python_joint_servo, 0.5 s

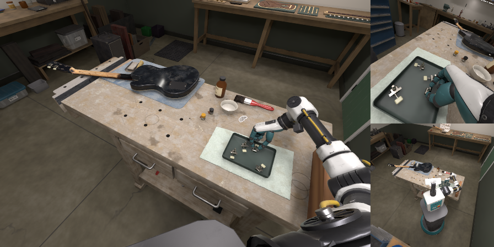R joints 11 54 75 94 -86 -51, 376 -457 40, -24 24 -94, 71 71 0, 6, tips 15 32 124, 15 61 125, 6 44 74, -10 40 66, -21 39 59. Torso joints 461. Base. Head -18 48. Camera 65 -31 662, 64 -20 -74, -31 -95 0
arm.servo_j([0.188, 0.948, 1.312, 1.634, -1.498, -0.892])
arm.gripper.move(0.006)
arm.move_thumb(0.015, 0.032, 0.124)
arm.move_index(0.015, 0.061, 0.125)
arm.move_middle(0.006, 0.044, 0.074)
arm.move_ring(-0.010, 0.040, 0.066)
arm.move_little(-0.021, 0.039, 0.059)
torso.move(0.461)
base.move(0.000, 0.000, 0.000)
head.move(-0.312, 0.836)

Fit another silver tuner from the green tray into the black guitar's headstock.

arm.servo_j([0.186, 0.944, 1.312, 1.631, -1.496, -0.894])
arm.gripper.move(0.000)
arm.move_thumb(0.015, 0.038, 0.124)
arm.move_index(0.016, 0.057, 0.124)
arm.move_middle(0.006, 0.043, 0.073)
arm.move_ring(-0.010, 0.040, 0.065)
arm.move_little(-0.021, 0.039, 0.058)
